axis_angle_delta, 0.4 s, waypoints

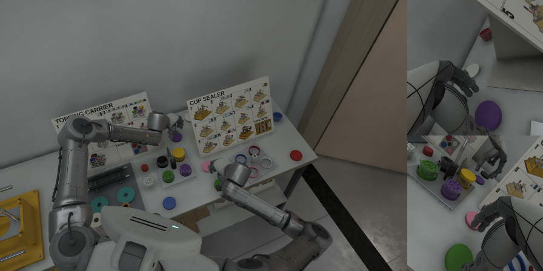R 554 -105 60, 2 1 -100, 78 63 2, 66, tips 12 10 134, 26 92 135, 7 91 136, -11 44 71. L 780 137 54, 1 0 -100, -97 25 -1, 65, tips 12 -10 134, 25 -91 135, 7 -91 135, -11 -43 71. Base. Camera -43 -146 1203, 58 10 -81, 16 -99 -1

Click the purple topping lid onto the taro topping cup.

right position: -0.7 -1.3 -0.8; rotation: -0.07 0.34 0.94 1.6; gripper: 6.6; thumb: 0.0 0.0 0.0; index: 0.0 0.0 0.0; middle: 0.0 0.0 0.0; ring: 0.0 0.0 -0.1
left position: 0.1 0.0 0.0; rotation: 0.45 -0.89 0.02 0.4; gripper: 6.5; thumb: 0.0 0.0 0.0; index: 0.0 0.0 0.0; middle: 0.0 0.0 0.0; ring: 0.0 0.0 -0.1
base: 0.0 0.0 0.0
